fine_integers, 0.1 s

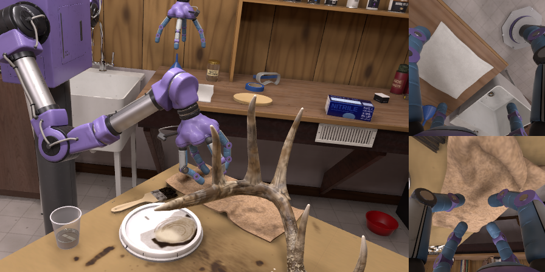R 680 -383 69, 43 -6 -90, 73 61 31, 63, tips 0 -42 178, 40 0 178, 0 41 178, -40 0 178. L 444 406 298, 0 0 -100, 0 -100 0, 195, tips 0 110 179, 110 0 179, 0 -110 179, -110 0 179. Camera 698 -1289 583, -5 91 -41, 99 10 9
68014,-38281,6901,12040,24268,2019,6336,0,-4219,17838,4023,5,17807,1,4077,17826,-3951,-9,17806,44400,40551,29754,31398,-2,19,19540,0,10978,17881,10987,0,17877,-1,-10986,17877,-10986,0,17877

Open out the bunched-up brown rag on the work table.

68616,-40193,5608,12018,24221,2047,6633,0,-4316,17908,4296,5,17875,1,4287,17879,-4252,-8,17847,44410,40546,29751,31421,-13,2,19540,0,10979,17881,10987,0,17877,-1,-10987,17877,-10987,0,17877
